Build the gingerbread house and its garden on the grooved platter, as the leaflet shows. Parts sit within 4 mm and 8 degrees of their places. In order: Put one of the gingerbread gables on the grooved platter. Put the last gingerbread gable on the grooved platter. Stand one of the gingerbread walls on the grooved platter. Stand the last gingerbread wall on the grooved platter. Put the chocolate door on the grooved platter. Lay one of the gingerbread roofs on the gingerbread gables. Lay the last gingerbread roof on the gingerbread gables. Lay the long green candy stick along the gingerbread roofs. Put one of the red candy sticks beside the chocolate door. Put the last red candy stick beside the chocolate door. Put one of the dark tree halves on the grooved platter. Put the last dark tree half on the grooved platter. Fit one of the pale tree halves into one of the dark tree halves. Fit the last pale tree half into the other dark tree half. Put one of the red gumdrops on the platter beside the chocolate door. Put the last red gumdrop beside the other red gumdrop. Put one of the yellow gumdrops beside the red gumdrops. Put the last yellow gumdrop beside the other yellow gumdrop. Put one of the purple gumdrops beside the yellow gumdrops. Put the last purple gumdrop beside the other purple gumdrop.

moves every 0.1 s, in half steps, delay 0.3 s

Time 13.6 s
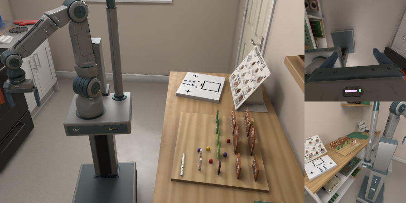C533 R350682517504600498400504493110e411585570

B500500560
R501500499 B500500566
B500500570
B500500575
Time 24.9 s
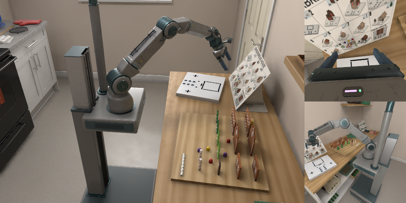C533 R617696653556583494464518409110e517619609

R476510498515528513500
R477512500515528510500
R476512501515528510500
R476512501515528510500
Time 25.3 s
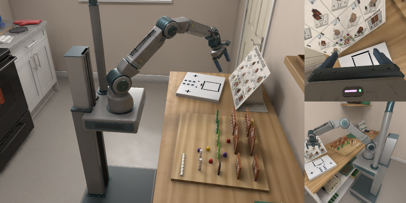C533 R611699653547588493444524420110e517619609

R477510500515528510500
R477510500515528510500
R476508501515528510500
R475508503514528511500
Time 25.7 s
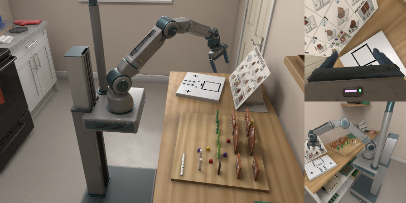C533 R606701653540592495428527436110e517619609

R475508503514528511500
R475510503515528510500
R476508501515528510500
R477508500515530510500
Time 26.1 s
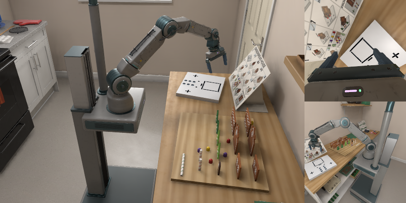C533 R601703653532595497415527455110e516618608

R479510501517530511500e503494483
R476512501517528511500
R476510504515528510500
R476508504515528510500
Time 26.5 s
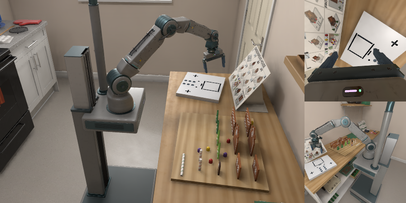C533 R596705654524597502406524478110e515616606

R476508504515528510500
R476508501515528510500
R477508503515526510500
R480508503514526509500
